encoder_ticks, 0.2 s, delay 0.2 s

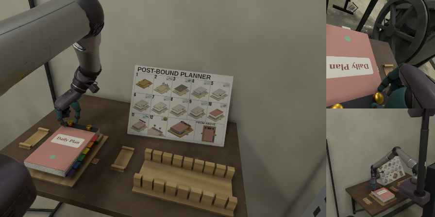R joints 14 78 33 64 -6 68 -129, 549 104 81, 1 0 -100, -70 72 -1, 14, tips 15 27 124, 15 67 125, 6 44 74, -10 40 66, -21 39 60. Torso joints 882. Base. Camera -59 -326 592, 84 9 -53, 15 -99 7
2207,2930,2423,2773,1978,2827,582,14,15,27,124,15,67,125,6,44,74,-10,40,66,-21,39,60,882,0,0,2048

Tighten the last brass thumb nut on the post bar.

2140,2962,2420,2678,1891,2972,440,9,15,27,124,15,60,126,6,44,74,-10,40,66,-21,39,60,882,0,0,2048
